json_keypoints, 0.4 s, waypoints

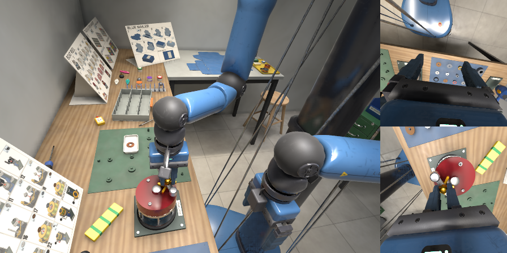R 350 33 168, 0 0 -100, 100 -4 0, 19. L 159 202 192, 0 0 -100, 0 100 0, 94. Base. Camera 407 399 645, -22 -76 -61, -97 21 9
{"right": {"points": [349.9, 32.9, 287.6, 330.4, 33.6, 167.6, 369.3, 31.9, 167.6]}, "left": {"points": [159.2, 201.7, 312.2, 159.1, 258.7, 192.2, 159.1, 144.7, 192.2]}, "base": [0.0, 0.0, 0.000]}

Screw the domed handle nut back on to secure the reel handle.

{"right": {"points": [350.1, 33.0, 290.2, 323.0, 33.2, 170.3, 376.9, 32.5, 170.2]}, "left": {"points": [159.2, 201.8, 312.2, 159.2, 258.8, 192.2, 159.1, 144.8, 192.2]}, "base": [-0.1, 0.0, 0.000]}
